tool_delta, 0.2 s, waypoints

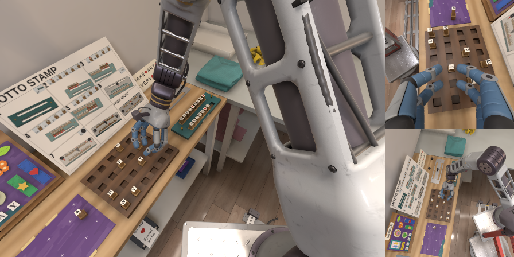R -152 506 319, -36 82 -45, -79 -1 62, 26, tips 18 -21 146, 18 21 146, -18 21 146, -18 -21 146. Base. Head 2 52. Camera 578, 0 79 61, 100 0 0

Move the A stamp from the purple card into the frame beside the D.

R546503533503500493499t500501500i500500500m500500500r500501500 B500500500 E501500
